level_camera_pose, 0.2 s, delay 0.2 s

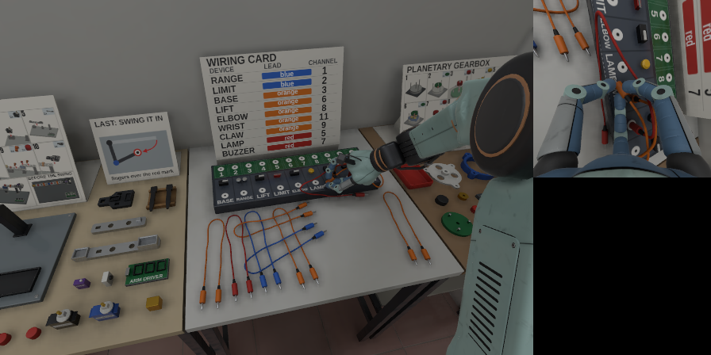R 189 537 514, -54 77 33, 41 -11 91, 12, tips 0 -19 147, 11 3 143, -12 3 144. Base. Camera 598, 0 72 70, 100 0 0
R547634378446577533541489591012t500500500i500500500m500500500 B500500500

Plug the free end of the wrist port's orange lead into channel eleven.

R548632377447578534540488591009t500501500i480499489m521498489
